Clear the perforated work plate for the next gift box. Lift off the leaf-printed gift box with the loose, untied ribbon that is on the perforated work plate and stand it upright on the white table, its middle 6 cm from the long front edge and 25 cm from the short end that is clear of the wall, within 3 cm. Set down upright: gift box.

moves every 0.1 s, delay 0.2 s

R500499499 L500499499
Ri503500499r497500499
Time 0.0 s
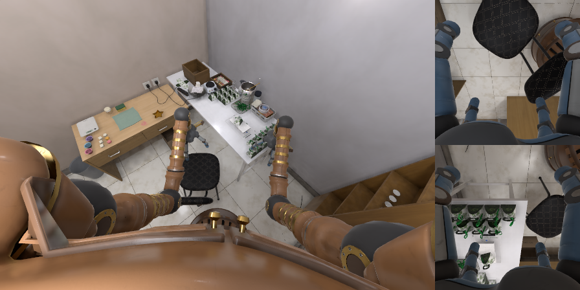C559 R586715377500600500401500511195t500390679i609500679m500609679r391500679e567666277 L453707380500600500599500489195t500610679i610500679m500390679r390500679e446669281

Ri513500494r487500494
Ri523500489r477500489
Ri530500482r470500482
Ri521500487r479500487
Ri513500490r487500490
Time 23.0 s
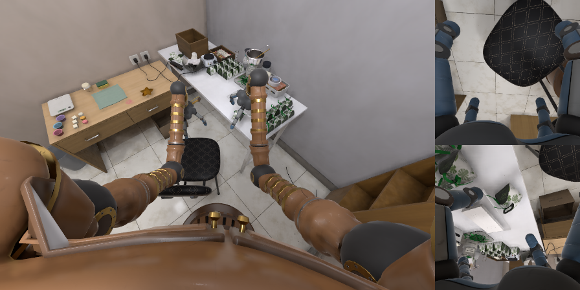C559 R537658416495594534413479544119t500431679i646500657m500570679r354500657e550651306 L449689411502600505600499495195t500610679i610500679m500390679r390500679e447657310

done
